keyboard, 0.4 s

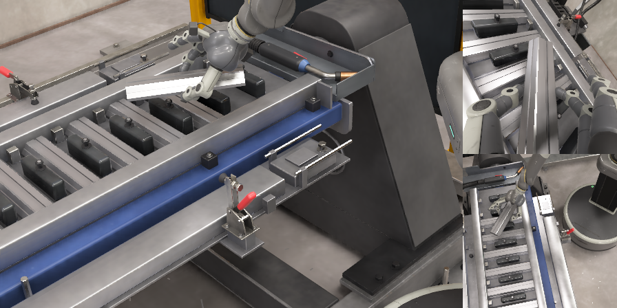R -149 829 1524, -68 70 20, -8 -33 94, 58, tips 0 -42 176, 30 98 175, 0 39 178, -30 100 174. Camera 943, -3 56 83, 100 6 0

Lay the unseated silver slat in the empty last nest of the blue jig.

> d44 f1 w13 e17 l2 x15 ring 0 -2 1
